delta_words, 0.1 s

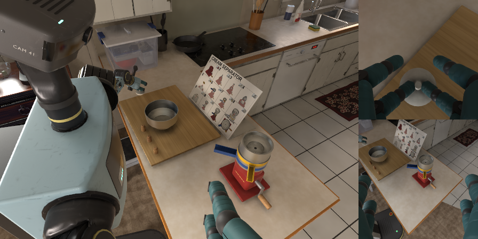R 96 203 74, 23 53 82, 97 -4 -25, 112, tips 19 -66 131, 19 66 131, -19 66 131, -19 -66 131. L -237 752 1080, 25 73 63, 93 0 -37, 35, tips 19 26 131, 19 -26 131, -19 -11 129, -19 11 129. Base. Camera 864, 0 69 72, 100 0 0

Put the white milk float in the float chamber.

R near 1 tipaway 0 L right 35 up 27 near 38 cw 7 open 1t500500500i500500500m500513494r500489495 B500500500
